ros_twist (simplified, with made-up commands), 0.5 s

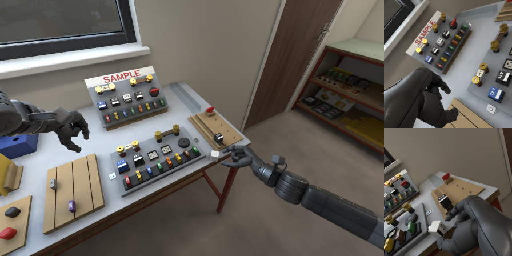R 478 -110 27, 22 90 -38, 97 -24 0, 22, tips 15 21 125, 15 73 126, 6 44 74, -10 40 66, -21 39 60. L 430 339 160, 0 0 -100, -100 0 0, 19, tips 15 -23 124, 15 -71 126, 6 -43 74, -10 -40 66, -21 -39 59. Base. Head 0 40. Camera 122 22 515, 72 -1 -69, 0 -100 2

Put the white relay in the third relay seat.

right_twist: {linear: {x: 0.016, y: 0.040, z: -0.018}, angular: {x: 0.00, y: 0.00, z: 0.00}}
right_gripper: {position: 0.022}
right_thumb: {thumb_x: 0.000, thumb_y: 0.000, thumb_z: 0.000}
right_index: {index_x: 0.000, index_y: 0.000, index_z: 0.000}
right_middle: {middle_x: 0.000, middle_y: 0.000, middle_z: 0.000}
right_ring: {ring_x: 0.000, ring_y: 0.000, ring_z: 0.000}
right_little: {little_x: 0.000, little_y: 0.000, little_z: 0.000}
left_twist: {linear: {x: 0.000, y: 0.000, z: 0.000}, angular: {x: 0.00, y: 0.00, z: 0.00}}
left_gripper: {position: 0.019}
left_thumb: {thumb_x: 0.000, thumb_y: 0.000, thumb_z: 0.000}
left_index: {index_x: 0.000, index_y: 0.000, index_z: 0.000}
left_middle: {middle_x: 0.000, middle_y: 0.000, middle_z: 0.000}
left_ring: {ring_x: 0.000, ring_y: 0.000, ring_z: 0.000}
left_little: {little_x: 0.000, little_y: 0.000, little_z: 0.000}
cmd_vel: {linear: {x: 0.000, y: 0.000}, angular: {z: 0.000}}
head: {pan: 0.00, tilt: 0.00}
